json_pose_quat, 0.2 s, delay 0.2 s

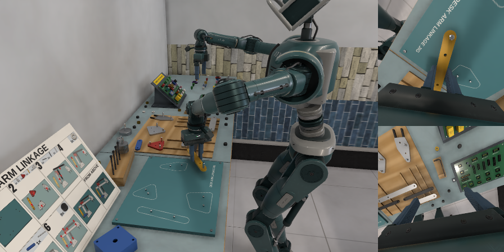R 538 -265 241, 0 0 -100, 0 -100 0, 110. L 377 286 54, 0 -1 -100, 77 64 -1, 23. Base. Camera 59 1230 652, 31 -85 -42, -94 -34 -1
{"right": {"position": [0.538, -0.265, 0.241], "rotation": [0.000, -1.000, 0.000, 0.000], "gripper": 0.110}, "left": {"position": [0.377, 0.286, 0.054], "rotation": [0.002, 0.425, 0.905, -0.004], "gripper": 0.023}, "base": [0.000, 0.000, 0.000]}

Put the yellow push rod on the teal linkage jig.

{"right": {"position": [0.537, -0.266, 0.240]}, "left": {"position": [0.379, 0.385, 0.053], "rotation": [0.000, 0.293, 0.956, 0.000], "gripper": 0.016}}
